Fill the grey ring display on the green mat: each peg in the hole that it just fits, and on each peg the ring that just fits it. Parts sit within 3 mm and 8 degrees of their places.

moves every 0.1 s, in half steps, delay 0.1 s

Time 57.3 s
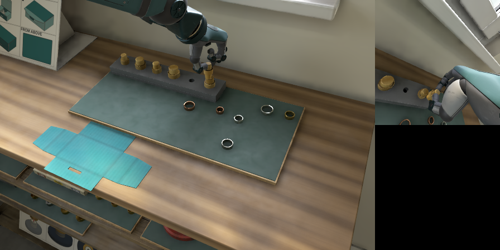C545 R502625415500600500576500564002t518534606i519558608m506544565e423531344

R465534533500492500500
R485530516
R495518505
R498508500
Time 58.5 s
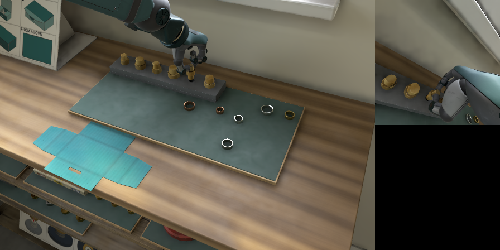C545 R494633424500600500572500569003t518534606i519557608m506545564e422534349

R500508500
R500506500
R500504500
hold
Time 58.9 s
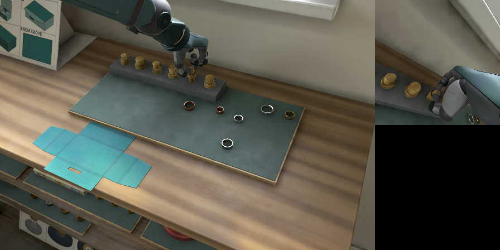C545 R494635424500600500572500569003t518534606i519557608m506545564e423535349

hold
hold
R500504498
R498508499
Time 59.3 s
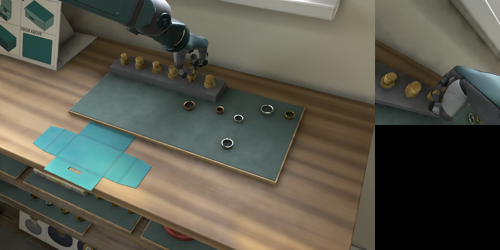C545 R494635424500600500572500569003t518534606i519557608m506545564e423535349

R498512499
R500512500
R500510500
hold
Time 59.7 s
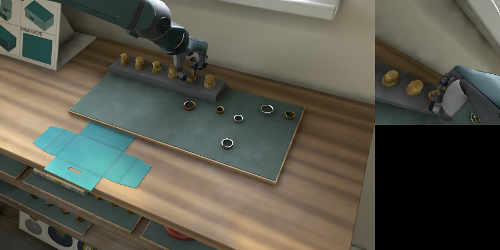C545 R494637423500600500572500569003t518533606i519557608m506545564e423536350

hold
R500502500
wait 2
Rt500501500i500498499
Rt500500501i500499500
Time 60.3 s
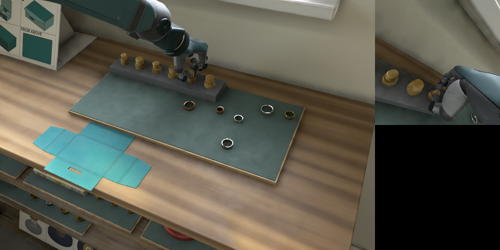C545 R494638423500600500572500569003t518533606i519557608m506545564e423536350

Rt500497501i500502500
Rt500495500i500504500
Rt499489499i499512499m500499502
Rt499491500i498512500m500499505
